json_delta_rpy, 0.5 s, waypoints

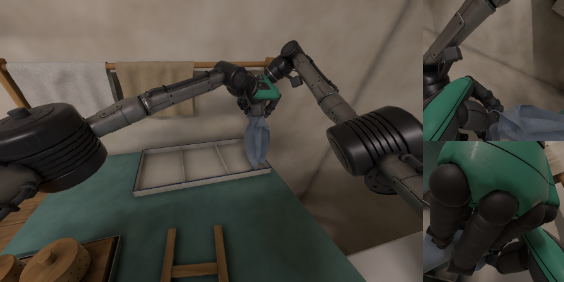R 695 -202 205, 32 -1 -95, 4 100 0, 0, tips 14 37 125, 24 48 125, 6 49 125, -10 42 58, -22 41 53. L 608 -234 226, 49 -24 -84, -12 93 -34, 0, tips 13 -40 125, 25 -49 125, 6 -53 125, -10 -43 56, -22 -42 51. Base. Head -6 26. Camera 150 -9 423, 83 -9 -55, -10 -100 1

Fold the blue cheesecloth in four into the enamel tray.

{"right": {"position": {"x": 1.0, "y": 4.3, "z": -9.7}, "thumb": {"thumb_x": 2.0, "thumb_y": 10.0, "thumb_z": -2.9}, "index": {"index_x": -1.4, "index_y": -4.1, "index_z": -1.5}, "middle": {"middle_x": -0.5, "middle_y": -3.4, "middle_z": -1.0}, "little": {"little_x": 0.3, "little_y": 0.0, "little_z": 0.1}}, "left": {"position": {"x": -1.3, "y": 5.0, "z": -15.5}, "rotation": {"roll": 0.5, "pitch": -0.1, "yaw": 0.0}, "grip": 0.01, "thumb": {"thumb_x": 3.5, "thumb_y": -18.6, "thumb_z": -7.1}, "index": {"index_x": -3.4, "index_y": 8.0, "index_z": -3.5}, "middle": {"middle_x": -0.6, "middle_y": 7.8, "middle_z": -4.1}, "ring": {"ring_x": -0.1, "ring_y": -0.2, "ring_z": -0.1}, "little": {"little_x": 0.6, "little_y": 0.7, "little_z": 0.6}}, "base": {"forward": 0.2, "left": -0.1, "turn_left": 0.0}}
